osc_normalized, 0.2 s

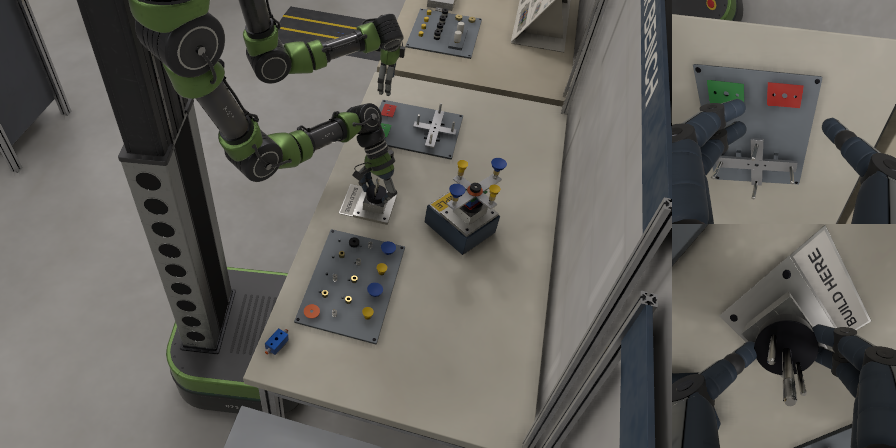R 438 69 59, -1 3 -100, -75 66 2, 48, tips 0 -32 144, 12 33 146, -12 34 146. L 437 475 129, 1 0 -100, 17 99 0, 71, tips 0 45 146, 12 -43 147, -12 -43 147. Base. Camera 466 -1168 1374, -7 64 -76, 99 12 1

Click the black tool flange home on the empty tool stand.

[0.000, -0.004, -0.021, 0.000, 0.000, 0.000, 0.47, 0.000, 0.007, -0.013, 0.000, 0.006, 0.005, 0.000, 0.012, 0.005, -0.002, -0.002, 0.002, 0.000, 0.000, 0.000, -0.14, 0.000, 0.000, 0.000, 0.000, 0.000, 0.000, 0.000, 0.000, 0.000, 0.000, 0.000, 0.000]
